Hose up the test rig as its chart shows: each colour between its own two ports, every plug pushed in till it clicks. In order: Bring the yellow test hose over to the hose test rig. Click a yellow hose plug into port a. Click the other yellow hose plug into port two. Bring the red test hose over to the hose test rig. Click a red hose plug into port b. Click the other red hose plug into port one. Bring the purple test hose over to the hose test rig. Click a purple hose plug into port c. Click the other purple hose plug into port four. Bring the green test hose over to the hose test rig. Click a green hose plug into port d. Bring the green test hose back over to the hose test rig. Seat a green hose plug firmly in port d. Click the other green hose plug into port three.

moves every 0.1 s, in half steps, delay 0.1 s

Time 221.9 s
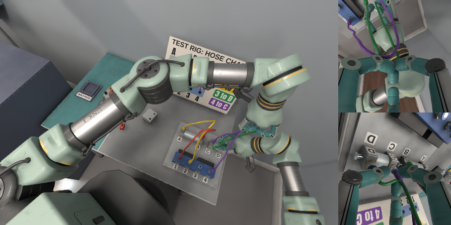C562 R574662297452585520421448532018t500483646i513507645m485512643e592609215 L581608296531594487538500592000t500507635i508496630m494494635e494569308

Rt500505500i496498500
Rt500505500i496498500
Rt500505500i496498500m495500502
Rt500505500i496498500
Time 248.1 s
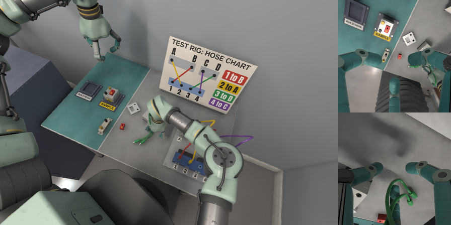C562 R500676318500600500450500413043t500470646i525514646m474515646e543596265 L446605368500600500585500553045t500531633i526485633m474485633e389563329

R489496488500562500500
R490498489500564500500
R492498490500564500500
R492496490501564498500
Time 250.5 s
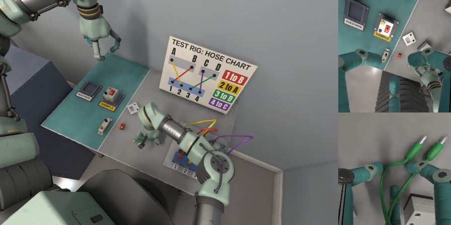C562 R493680312500600499439501579044t500470646i526515647m474515647e542611262 L446605368500600500585500553045t500531633i526485633m474485633e389563329

hold
hold
hold
hold
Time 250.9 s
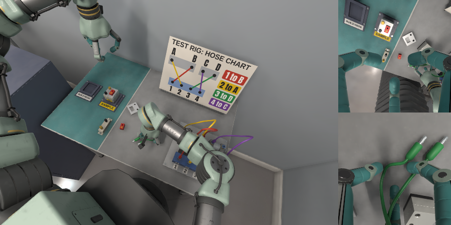C562 R493680312500600499439501579044t500470646i526515647m474515647e542611262 L446605368500600500585500553045t500531633i526485633m474485633e389563329

R499494497t500496500i503502500m497502500
R498490496t500494500i505503500m495503500
R497482493
R498476492
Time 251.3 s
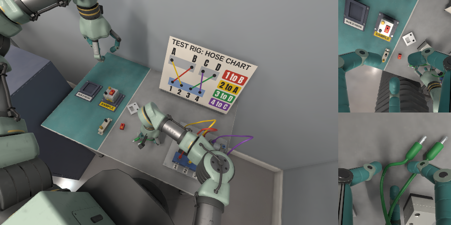C562 R493679312500600499439501579050t500467646i528516647m472517647e542611263 L446605368500600500585500553045t500531633i526485633m474485633e389563329

R498468492
R498464492
R498460492
R498460492502500501500
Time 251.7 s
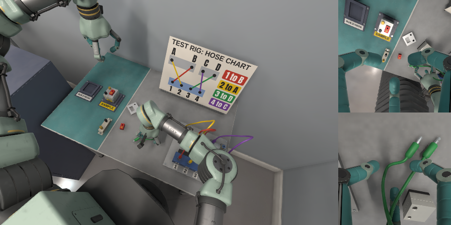C562 R492675311500600499439500579056t500464646i531518647m469518647e543608263 L446605368500600500585500553045t500531633i526485633m474485633e389563329

R496460491
R495460490
R495460492
R497458493t500496500i504502500m496502500
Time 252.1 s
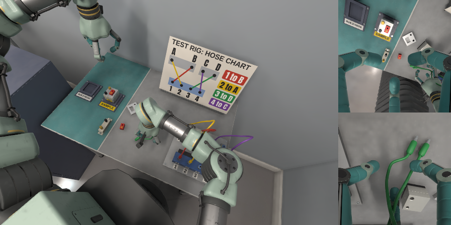C562 R492668310499600500439500579056t500464646i531518647m469518647e545604263 L446605368500600500585500553045t500531633i526485633m474485633e389563329

R499456497t500487500i511506500m489506500
R501456498i511506500
R503456499
R503454499
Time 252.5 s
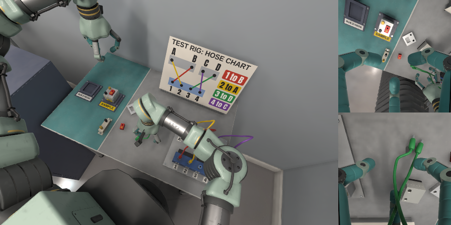C562 R491661309500600500439500579074t500454647i539522647m461522647e545599263 L446605368500600500585500553045t500531633i526485633m474485633e389563329

R503454502
R503454502
R505454503
R505452503
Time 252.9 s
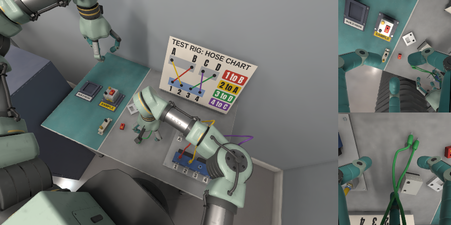C562 R492653310499600500439500579081t500451646i542524647m458524647e545593264 L446605368500600500585500553045t500531633i526485633m474485633e389563329

R507450504
R507450504
R507454504
R505460503
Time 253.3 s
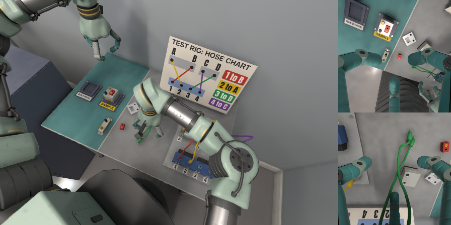C562 R493645311499600500439500579081t500451646i542524647m458524647e545587264 L446605368500600500585500553045t500531633i526485633m474485633e389563329

R503470502
R503480499
hold
R502494497
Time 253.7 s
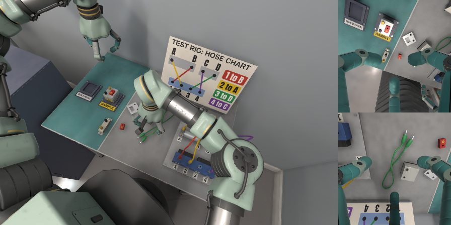C562 R494639312499600500439500579081t500451646i542524647m458524647e545583264 L446605368500600500585500553045t500531633i526485633m474485633e389563329

hold
hold
Re496510502
Re495522504
Re495530504
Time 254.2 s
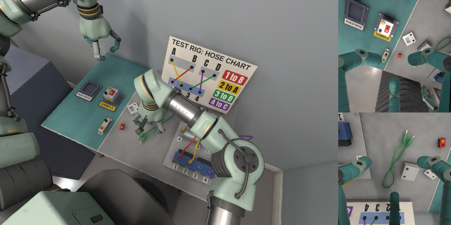C562 R494639313499600500439500579081t500451646i542524647m458524647e545583263 L446605368500600500585500553045t500531633i526485633m474485633e389563329

R500492496t500505500i496498500m504498500e495526504
R505480492502500501500e503514499
R514456485502498504500t500505500i496498500m504498500e517492492
R525426478505494508500t500505500i495498500m504497500
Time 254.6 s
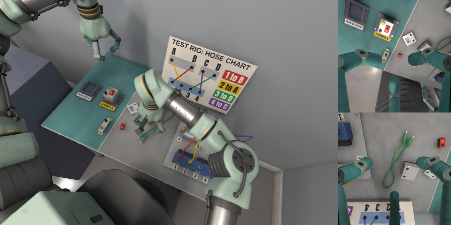C562 R494638312499600500439499579075t500455647i540523647m460523647e545587264 L446605368500600500585500553045t500531633i526485633m474485633e389563329

R535394470506492509500t500503499i496498499m504498499
R541370462509488513500t500502500i498499500m502499500
R544358457509488513500t500504499i495497499m505497499
R547356456509486515500t500500501i499499500m501500500
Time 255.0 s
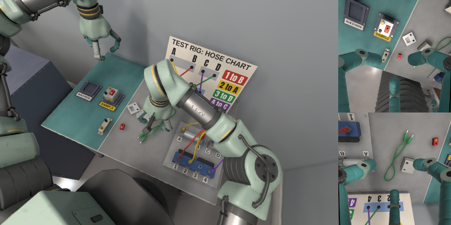C562 R499621308494600504436493576066t500459646i536521646m464521646e553579259 L446605368500600500585500553045t500531633i526485633m474485633e389563329

R554368456508486514500 L503502495
R566386454508486514500 L513510494500498500500
R584410453508484514500i501501500 L531524491500494500500
R607440454508482514500 L555544487500490500500
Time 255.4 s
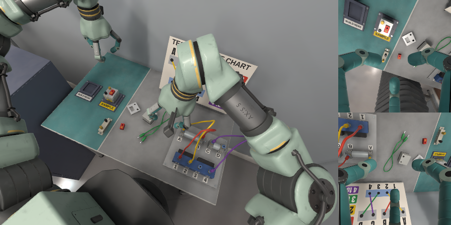C562 R509598301484598508430483570064t500459647i534520646m466520646e563566249 L446606368500600500585500553045t500531633i526485633m474485633e390564329

R629466456508478514500 L577562482500486500500
R647486458506478513500 L594578481500482500500
R651496458506476513500 L603586482500478500500
R649500459509476513500 L606588482500478500500
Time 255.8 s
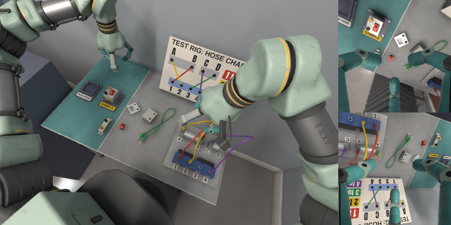C562 R530589294474596511424473559065t500459647i535520646m466520646e578565234 L459616366499600500581501559045t500531633i526485633m474485633e397568334

R647498458509476513500 L606588482501478498500
R648496456509476513500 L608588483501478498500
R649496454509478513500 L611588482501478498500
R650496457511478512500 L613590481501478498500
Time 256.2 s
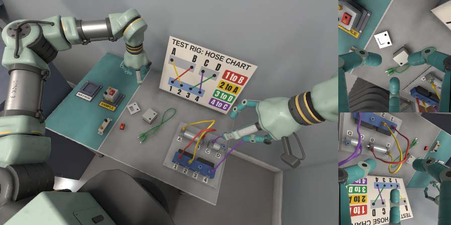C562 R557589287465593510419464546065t500459647i535520646m466520646e588566218 L478633363499600500571501570045t500531633i526485633m474485633e412575339

R644510466511478512500 L614590480501478498500
R630534473511478509500 L613592481501478498500
R608566485507478507500 L606586482501480498500
R587600498507480504500 L595580484501482498500
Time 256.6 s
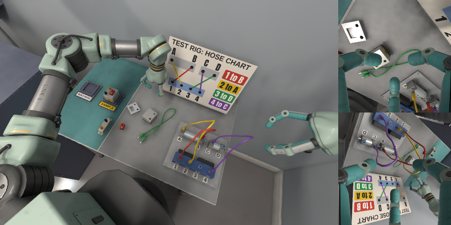C562 R583591281455589511417454532065t500459647i535520646m466520646e591564210 L499649360499600499561501579045t500531633i526485633m474485633e431585341

R568622508505482503500 L578564485501484498500
R559634511505482503500 L554546489501488498500
R550628510505484503500 L531526491
R540612508504486500500
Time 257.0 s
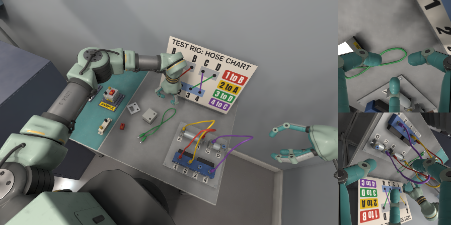C562 R598612282451587509416450521065t500459647i535520646m466520646e591573216 L514662358499600499553501585045t500531633i526485633m474485633e447593339

R531594508504488500500
R520570506
R510546504504494498500
R500522500504498498500
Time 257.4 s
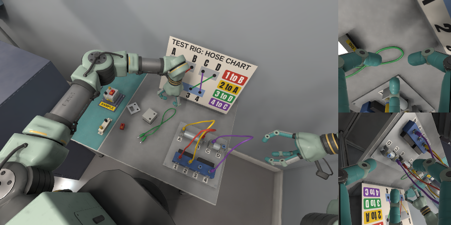C562 R606630284449585507415448513065t500459647i535520646m466520646e586583228 L516664358499600500552501586045t500531633i526485633m474485633e448594339

hold
L499496497
hold
L498496499500498500500
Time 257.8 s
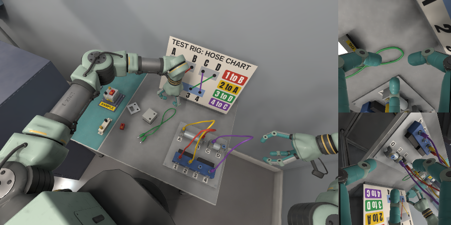C562 R607633285449586508415449511065t500459647i535520646m466520646e585585231 L516664358500600500552500585045t500531633i526485633m474485633e448594339

L498498499
hold
hold
hold
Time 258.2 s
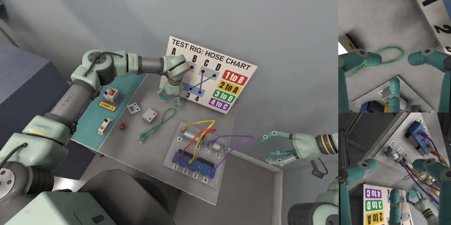C562 R607633285449586508415449511065t500459647i535520646m466520646e585584231 L516664358500600500551501586045t500531633i526485633m474485633e449594339

R491500492
R489502491
R490504489499498502500
R490504489
hold
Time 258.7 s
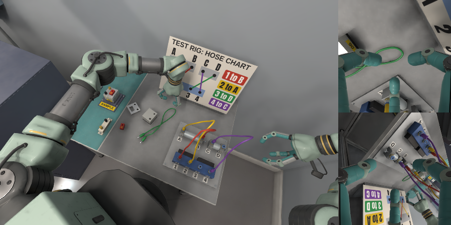C562 R607634284449586507415448511065t500459647i535520646m466520646e585585230 L516664358500600500551500586045t500531633i526485633m474485633e449594339

hold
hold
hold
L499508494500504500500t500495499i496503500m504503500
L500524493500508500500t500491499
